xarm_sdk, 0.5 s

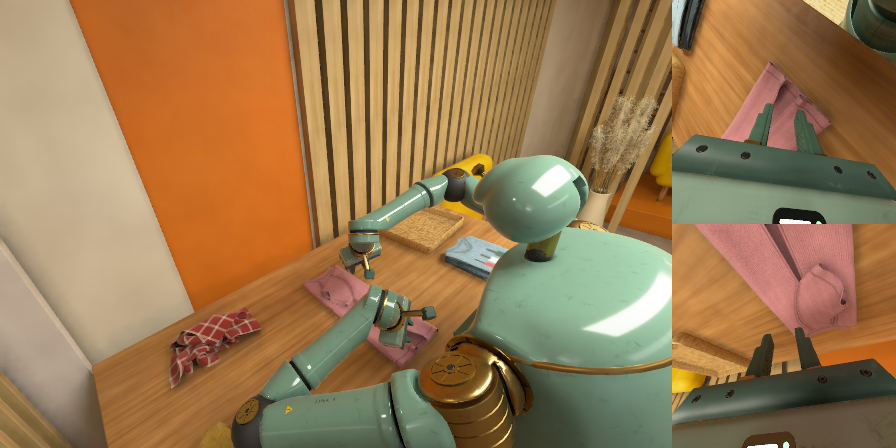R 591 -25 880, 38 -25 -89, 32 94 -13, 31. L 354 40 843, 3 -56 -82, -41 74 -53, 31. Base. Camera 37 504 1477, 67 -55 -50, -66 -75 -6
right.set_servo_cartesian([591.0, -24.5, 880.2, -171.8, 26.1, 164.6])
right.set_gripper_position(239)
left.set_servo_cartesian([353.8, 40.2, 843.2, -147.5, -12.0, -158.6])
left.set_gripper_position(236)
base.move(0.0, 0.0, 0.0)

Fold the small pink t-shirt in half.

right.set_servo_cartesian([554.6, -54.9, 889.7, -184.3, 17.3, 147.9])
right.set_gripper_position(270)
left.set_servo_cartesian([354.6, 56.0, 848.7, -156.4, -15.8, -145.7])
left.set_gripper_position(267)
base.move(0.0, -0.1, 0.0)
